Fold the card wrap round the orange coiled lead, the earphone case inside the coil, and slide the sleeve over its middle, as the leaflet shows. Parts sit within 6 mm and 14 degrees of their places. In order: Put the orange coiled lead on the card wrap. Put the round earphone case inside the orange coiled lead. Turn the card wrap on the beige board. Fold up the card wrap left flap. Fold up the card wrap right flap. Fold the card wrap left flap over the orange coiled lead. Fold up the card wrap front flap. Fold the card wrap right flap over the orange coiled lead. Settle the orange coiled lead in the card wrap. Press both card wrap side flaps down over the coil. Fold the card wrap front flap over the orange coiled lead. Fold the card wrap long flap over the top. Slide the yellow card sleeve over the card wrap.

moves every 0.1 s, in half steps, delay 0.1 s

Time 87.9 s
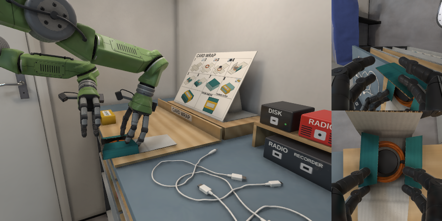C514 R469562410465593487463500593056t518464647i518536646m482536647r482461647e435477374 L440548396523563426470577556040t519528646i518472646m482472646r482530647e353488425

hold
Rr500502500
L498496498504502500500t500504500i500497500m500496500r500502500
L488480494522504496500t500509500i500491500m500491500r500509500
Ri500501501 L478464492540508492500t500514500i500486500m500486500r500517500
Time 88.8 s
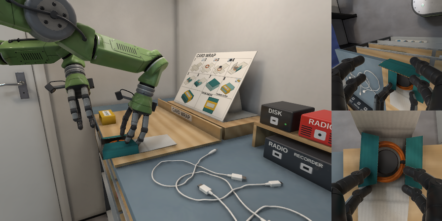C514 R469562410466593487463499593057t518464647i518537647m482535646r482464647e435476374 L436543395526584453478553582084t519551646i518450647m482450647r482557646e343484422

Ri500499500m500501501 L510542500546490480500t500516501i500482500m500482500r500519498
L512560502546486484500t500515500i500482498m500482498r500508500
Ri500499499 L514572502544482486500t500516496i500483495m500483495r500504499
L516576500542480486500t500515493i500486493m500485493r500505497
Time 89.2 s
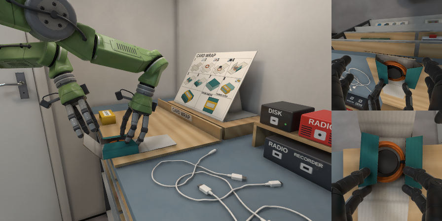C514 R469562410466593487463500593057t519464647i518537647m482536647r482464647e435476374 L439554396539591485477526594126t519572647i518427646m482427646r482580643e339487424

L514570500540484488500t500512494
L510560500536490490500i500495497m500495497r500503498
Rm500500499 L508548502530494494500t500501499
L504538500526498496500
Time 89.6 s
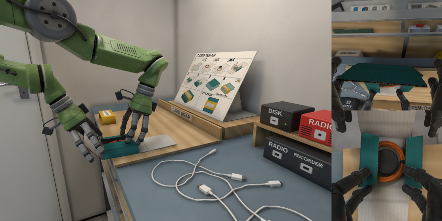C514 R469562410466593487463500593056t519464647i518536646m482536647r482464647e435476374 L442568397546588513469502595126t519587640i518416640m482415640r482585640e345492423

Ri500499500 L502522500516500498500
hold
hold
Rt499499500
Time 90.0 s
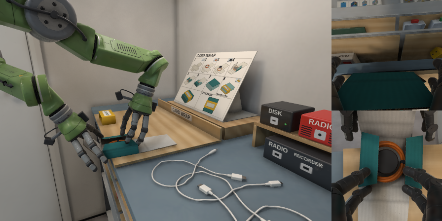C514 R469562410466593487463499593056t519464647i518536646m482536646r482464647e435476374 L443572397547585522468494595126t519585640i518415640m482415640r482585640e349495421

Lt500496502i500502501m500502501r500496502
Lt500491506i500507505m500508505r500491506
L498500498t500488506i500511506m500511506r500488506
Ri500499501 L498500498502500500500t500490504i500511505m500511505r500488504
L498498498504500500500t500493502i500511503m500510503r500499500
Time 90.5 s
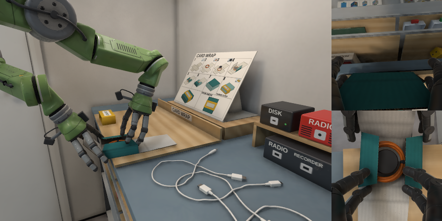C514 R469562410466593487463500593056t518464647i518536646m482536646r482464647e435476374 L443572397547585522468494595126t519577645i518421644m482422644r482578644e348495421

Rt501501500 L500496498506500502500i500508501m500508501r500503499
Lt500497500m500502500
Ri500501500 L498498500504500502500t500501500i500505502m500507502r500489504
Lt500492502i500524504m500525505r500468507
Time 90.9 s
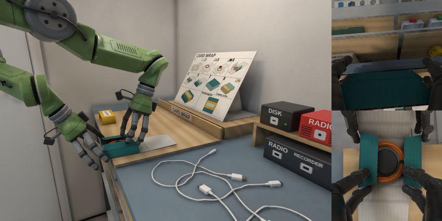C514 R469562410466593487463499593056t518464647i518535647m482536646r482464647e435476374 L443572397547585524468491594120t519569647i518433646m482431646r482578644e350495420

Lt500476505i500547502m500549503r500446505
Rm500501501 Lt500468504i500554495m500561498r500437499
Rr500499500 Lt500481502i500531496m500547498r500455499
Rm500504501 L500502502t500502500i500498501m500530500r500471501
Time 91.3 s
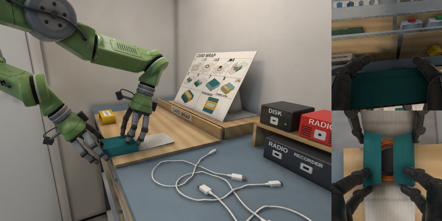C514 R470562410466593487463500593055t519465646i518536647m482533646r482466647e435476374 L443572397546585525468489594056t519547652i518474649m482444650r482556650e350494420

Rm500504501r500498500 Lt500518499i500473505m500517501r500484502
Rm500505501 Lt500521497i500469503m500510501r500491501
Rr500497500 Lt500518497i500470500m500501500r500499500
Rm500506500 Lt500521494i500464494m500484496r500516495
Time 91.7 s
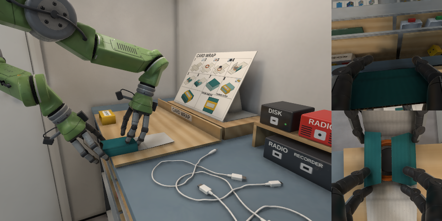C514 R470562410466593487463500593056t519464646i518536647m482533647r482466647e435476374 L443572397546585525468489594078t519557651i518463651m482444650r482557650e350494420

Rr500497500 Lt500519492i500462490m500473491r500525491
Rm500504500 Lt500516492i500471490m500475491r500525490
Rm500499500 Lt500510494r500515493
Ri500500499 Lr500506497
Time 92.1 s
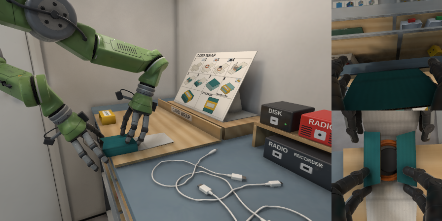C514 R470562410466593487463500593057t519463647i518536647m482539647r482464646e435476374 L443572397546585525468489594126t519580642i518421643m482421643r482579643e350494420

Rt499501500m500497500 Lt500502499
hold
hold
hold
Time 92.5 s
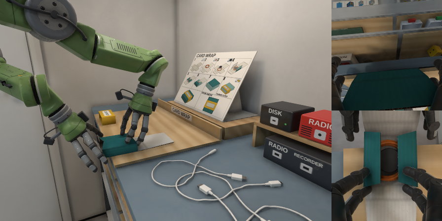C514 R469562410466593487463500593057t518463647i518536646m482537647r482464646e435476374 L443572397546585525468489594126t519586639i518415640m482415640r482586640e350494420

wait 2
Rt500502501
Ri500499501
hold
Rt500502500
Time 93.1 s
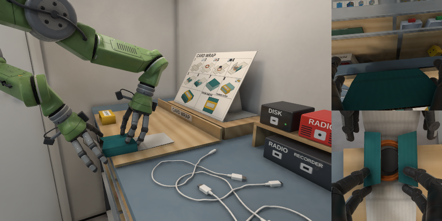C514 R469562410466593487463500593057t518464647i518536646m482536647r482464646e435476374 L443572397546585525468489594126t519586640i518415640m482415640r482586640e350494420

hold
Rt500501499r500497501
hold
hold
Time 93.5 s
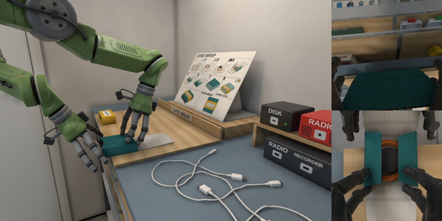C514 R469562410466593487463500593056t519464647i518536647m482536647r482464647e435476374 L443572397546585525468489594126t519586640i518415640m482415640r482586640e350494420

hold
Rt499502500r500498500 L488482494
L478464488498502500500
L474452488492502502500
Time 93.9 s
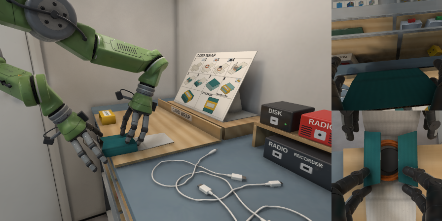C514 R469562410466593487463500593056t519464647i518536647m482536647r482464647e435476374 L442571397546585525468489594126t519586640i518415640m482415640r482586640e349494421

Ri500500499 L476446492486502504500
L484440500474504508500
R498500498 L488438506462506512500
R498492498i500501500e494506494 L492436514454508514500
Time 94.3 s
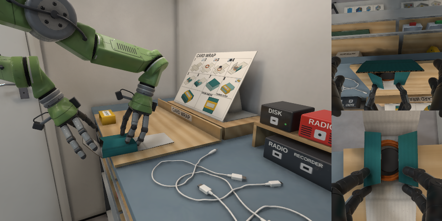C514 R469562410466593487463500593056t518464647i518535646m482536647r482464647e435476374 L438560395544588515470499596126t519586640i518415640m482415640r482586640e343490424

R498484498 L492440520454506514500e478482496
R498478498 L494452536456506518500e496496488
R498476498t501501500r500501500 L494464556458506522500e518500484
R500476498t501500500e496498496 L496472576456506522500e540494486
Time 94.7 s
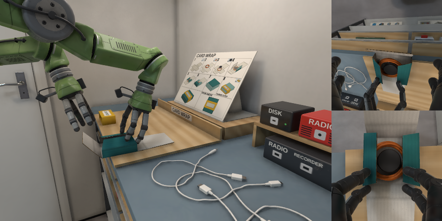C514 R469559410466593487463500593055t518465647i518536646m482536647r482462647e434477373 L435547399534593483473526593126t519586640i518415640m482415640r482586640e338486424

R498480498502500498500t501499500r500502500 L495480588458506520500
R492486496506502490500t500499500 L491490598462504512500
R484490494510502480500 L487498606466502504500
R476496490512502474500 L483506608472502498500
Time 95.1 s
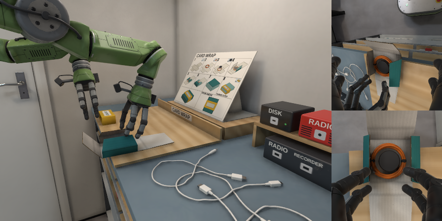C514 R469555410469594489464499593056t519464647i518536646m482536647r482464647e431478370 L434541416522587455473550582126t519586640i518415640m482415640r482586640e347485423

R472502488512502474500 L483508608474502496500
R474510488510502476500 L487510608476500494500
R478518490508500480500 L489510604478500494500
R488514494504500488500 L494506568486500496500
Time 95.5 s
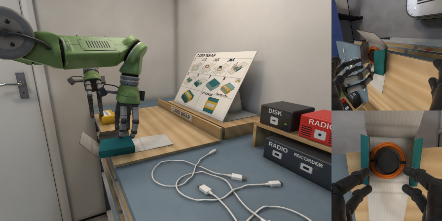C514 R465555408486599497465498594056t518464647i518536646m482536647r482464647e416487360 L432542438524574438475567570126t519586640i518415640m482415640r482586640e357485432

R496506498
hold
hold
L498498496
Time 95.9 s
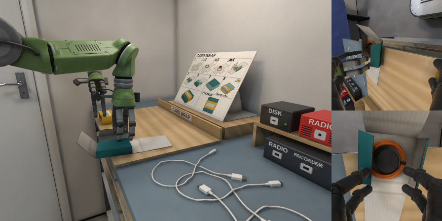C514 R464557408492600499465498593056t518464647i518536646m482536647r482464647e412489357 L431542447525570433477572566126t519586640i518415640m482415640r482586640e361485438

Rt500499500
R498500498
hold
R500500498
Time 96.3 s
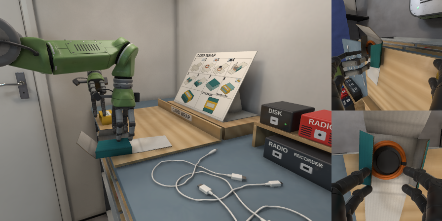C514 R463557408492600499465498593057t518464647i518536646m482536647r482464647e412489357 L431542447525570433477571566126t519586640i518415640m482415640r482586640e361485438

hold
hold
hold
R498480496t500494500i500506500m500506500r500494500 Lt500493504i500507504m500507504r500494504
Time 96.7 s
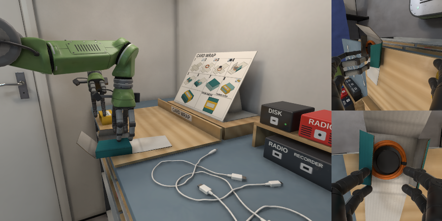C514 R463557408491600499465498593057t518464647i518536646m482536647r482464647e412489357 L431542447525570433477571566126t519586640i518415640m482415640r482586640e361485438

R496462496502496498500t500487500i500511500m500511500r500488500 Lt500487507i500513506m500512506r500488507
R490460494504474496500t500484500i500515500m500515500r500485500 L498496498t500488506i500513506m500513506r500487506
R480472490506452496500t500490500 L500494494t500492503i500511503m500511503r500487503
R476486488506440496500t500496500i500506500 L502498478494498498500t500495501i500510501m500510501r500489501
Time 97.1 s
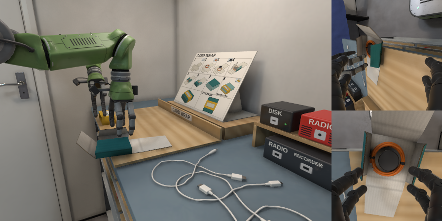C514 R462551407494600500453497588083t518449647i518548647m482548647r482452647e410489355 L431542447525570433477571566126t519573646i518427646m482427646r482574646e361485438

R474496488506434494500 L506506460490498496500t500496500i500512500m500512500r500489500
R478502488504432494500 L508512450486498494500t500496500i500512500m500512500r500488500
R484504490504434496500 L510514448486496492500t500493500i500512500m500512500r500488500
R490504494502434498500 L510516448486496492500t500490500i500512500m500512500r500488500
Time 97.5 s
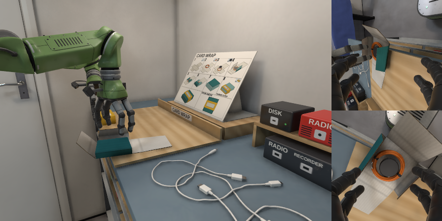C514 R457550405497600502418497557088t518448647i518552647m482552647r482449647e404492351 L433543439528564428478577560109t519567647i518442647m482442647r482558646e360486436

R492504496502434498500 L510516448486496494500t500490500i500512500m500512500r500488500
R496506498500434498500 L510522450488498496500t500491500i500512500m500512500r500488500
R498506500500434500500 L508528454492498496500t500491500i500512500m500512500r500488500
R498506500500432500500 L508534460t500491500i500512500m500512500r500488500
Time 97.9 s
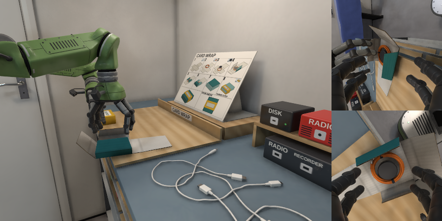C514 R456552404497600501401497513088t518448647i518552647m482552647r482449647e402494349 L435547429531556423480583553082t519554647i518456647m482456647r482544646e358489433

R498506498500436500500 L506536466t500490500i500512500m500512500r500488500
R498504498500460500500 L504524480t500490500i500510500m500510500r500490500
L500508492t500490500i500505500m500505500r500495500
Lt500489500i500503500m500503500r500496500
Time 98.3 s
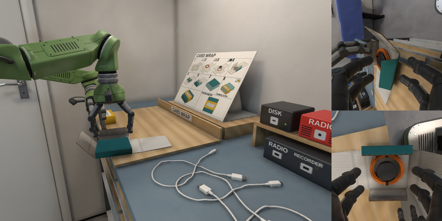C514 R456553404497600500403497477088t518448647i518552647m482552647r482449647e402496349 L437553423532555423480583552056t519542647i518470647m482470647r482531647e358492431

Lt500488500i500502500m500502500r500498500
R498500498500500500500 Lt500492498i500514497m500514497r500486497
Lt500498500i500501500m500501500r500499500
R498512500 Lt500499500
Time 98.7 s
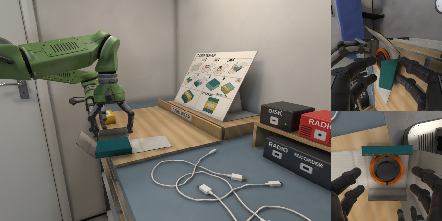C514 R456553404497600500403497477088t518448647i518552647m482552647r482449647e402496349 L437553423532555423480583552035t519529646i518477645m482477646r482523645e358492431

R498536502500502500500
R496550502
R498550498 Lt500499500
R498540498 Lr500501500
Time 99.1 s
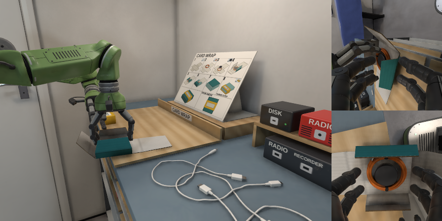C514 R456560405496600500403496477088t518448647i518552647m482552647r482449647e403497349 L437553423532555423480583552040t519529647i518473647m482473647r482527646e358492431

R498532496
R498520498
hold
hold
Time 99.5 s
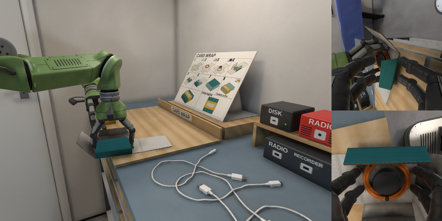C514 R456566405497600500403497478088t518448647i518552647m482552647r482449647e403499349 L437553423532555423480583552039t519528647i518472647m482472647r482528646e358492431

hold
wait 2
Rt500504500i500497500m500498500r500502500
Rt500507500i500495500m500495500r500504500
Rt500506500i500495500
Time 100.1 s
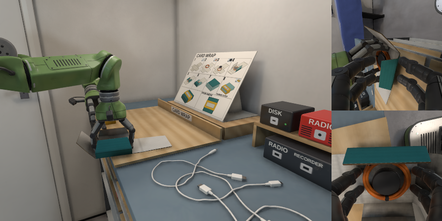C514 R456566405497600500403497478085t518450647i518551647m482551647r482449647e402499349 L437553423532555423480583552039t519528647i518472647m482472647r482528646e358492431

Rt500503500i500495500m500495500r500505500
R498500498t500497500i500499500m500501500r500505500
Rm500501500r500505500
Rt500499500i500499500m500499500r500501500
Rt500505500i500492500m500492500r500507500
Rt500510500i500486500m500485500r500514500
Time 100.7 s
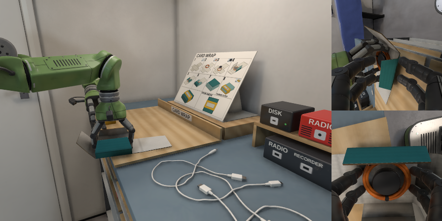C514 R455566405497600500403497477081t518451647i518548646m482548647r482452646e402499349 L437553423532555423480583552039t519528647i518472647m482472647r482528646e358492431

Rt500511499i500483499m500483499r500518499
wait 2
R498498500
R498496500
R496496504
R494498508
